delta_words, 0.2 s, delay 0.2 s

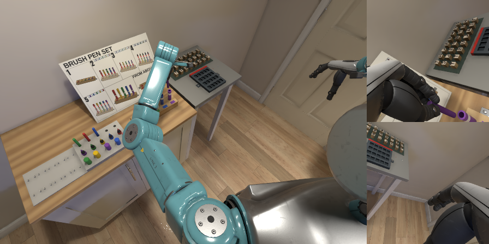R 557 440 492, 0 100 0, -10 0 99, 96, tips 15 -12 123, 21 106 124, 4 106 125. L -42 539 621, -1 100 4, 19 4 -98, 1, tips 15 -38 124, 24 -53 126, 6 -56 125. Base. Camera 742, 5 82 56, 100 -6 0

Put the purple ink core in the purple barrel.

R right 0 tipaway 0 L right 9 up 1 away 6 tipaway 1 close 1t500494498i499503499m500503498 B500500500
